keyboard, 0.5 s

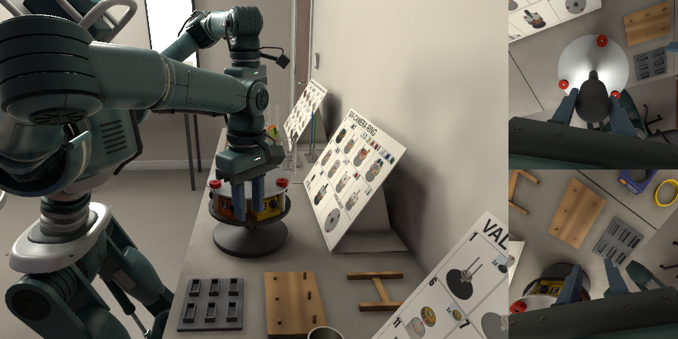R -17 308 568, 0 100 0, -70 0 -71, 36. L -19 190 783, 0 100 0, -49 0 -87, 47. Base. Camera 505, -1 37 93, 100 2 0

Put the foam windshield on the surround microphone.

L> a1 f32 s1 x6
